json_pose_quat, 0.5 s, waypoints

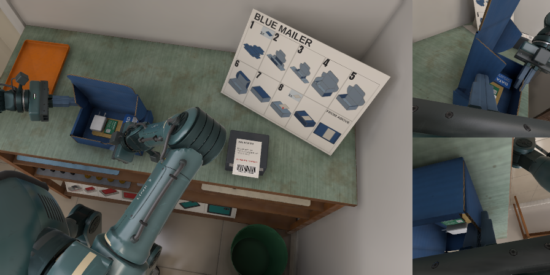R 365 34 42, -10 61 -79, -97 -24 -6, 3. L 417 181 126, 57 -75 -34, -80 -60 0, 0. Base. Camera 146 -380 984, 36 17 -92, 44 -90 1
{"right": {"position": [0.365, 0.034, 0.042], "rotation": [0.222, -0.751, 0.575, 0.237], "gripper": 0.003}, "left": {"position": [0.417, 0.181, 0.126], "rotation": [0.256, 0.732, -0.366, 0.515], "gripper": 0.000}, "base": [0.000, 0.000, 0.000]}

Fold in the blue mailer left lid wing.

{"right": {"position": [0.366, 0.034, 0.039], "rotation": [0.223, -0.750, 0.576, 0.235], "gripper": 0.000}, "left": {"position": [0.425, 0.169, 0.126], "rotation": [0.252, 0.735, -0.359, 0.517]}}
